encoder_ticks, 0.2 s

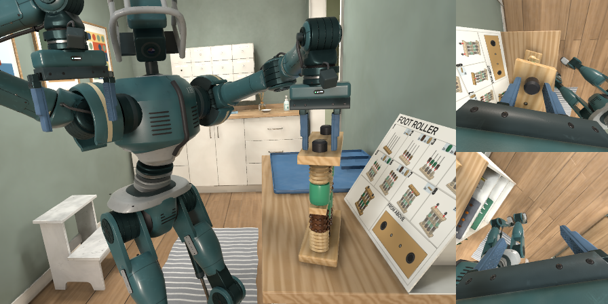R joints 17 119 20 123 -45 102 -141, 259 -326 345, 0 0 -100, 0 -100 0, 110. L joints 104 -1 -86 44 -83 104 -22, 566 10 258, 0 1 -100, -93 -37 0, 45. Torso joints 406. Base. Camera 841 -560 408, -66 71 -25, 74 67 -7
2237,3405,2270,3445,1536,3208,439,110,3231,2037,1072,2546,1099,3226,1795,45,406,0,0,2048

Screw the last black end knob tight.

2237,3405,2270,3445,1535,3208,439,110,3234,2036,1069,2545,1103,3224,1980,45,406,0,0,2048
